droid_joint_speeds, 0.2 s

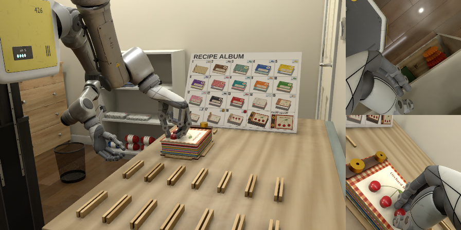R joints 105 24 -129 113 33 -50 129, 581 42 915, 1 -5 -100, 96 27 0, 12, tips 16 33 135, 26 60 135, 7 65 135, -11 45 65. L joints -14 51 -75 128 -35 -70 -93, 275 232 752, 94 0 -34, 34 1 94, 14, tips 16 -36 134, 25 -66 136, 6 -66 135, -11 -67 131. Torso joints 773. Base. Camera 913 -777 1198, -37 90 -25, 93 37 -4

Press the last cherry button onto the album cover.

[0.01, 0.01, 0.01, 0.00, 0.02, 0.01, -0.02, 1.00, 0.000, 0.000, 0.000, 0.000, 0.000, 0.000, 0.000, 0.000, 0.000, 0.000, 0.000, 0.000, 0.00, 0.00, 0.00, 0.00, -0.01, 0.00, 0.00, 0.86, 0.000, 0.000, 0.000, 0.000, 0.000, 0.000, 0.000, 0.000, 0.000, 0.000, 0.000, 0.000, 0.000, 0.000, 0.000, 0.00]
